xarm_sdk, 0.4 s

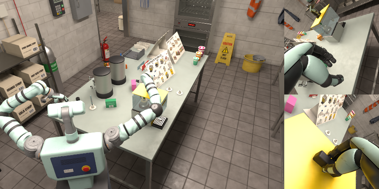R 532 -546 327, -1 1 -100, 80 -60 -1, 12, tips 11 28 106, 19 52 107, 3 53 109. L 357 98 404, 0 0 -100, -34 94 0, 30, tips 12 -18 104, 18 -61 105, 3 -61 105. Base. Camera -768 -266 1314, 78 -13 -61, -16 -99 0
right.set_servo_cartesian([531.8, -545.9, 327.1, -179.2, 0.1, 53.2])
right.set_gripper_position(129)
right.move_thumb(11.2, 27.7, 106.0)
right.move_index(18.7, 52.2, 107.3)
right.move_middle(3.3, 52.9, 108.7)
left.set_servo_cartesian([357.5, 97.7, 403.6, -179.9, 0.0, -159.9])
left.set_gripper_position(319)
left.move_thumb(12.5, -17.9, 104.0)
left.move_index(17.7, -60.7, 105.3)
left.move_middle(3.5, -60.8, 105.3)
base.move(0.0, 0.0, 0.0)

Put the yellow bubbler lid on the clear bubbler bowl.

right.set_servo_cartesian([532.3, -544.0, 321.3, -181.0, 1.8, 51.3])
right.set_gripper_position(0)
right.move_thumb(12.9, 53.8, 96.2)
right.move_index(17.4, 39.4, 103.2)
right.move_middle(3.9, 39.8, 103.2)
left.set_servo_cartesian([357.5, 97.8, 403.9, -179.8, 0.0, -159.9])
left.set_gripper_position(316)
left.move_thumb(12.6, -17.9, 104.0)
left.move_index(18.2, -60.7, 105.6)
left.move_middle(3.3, -61.0, 105.1)
base.move(0.2, 0.2, 0.0)
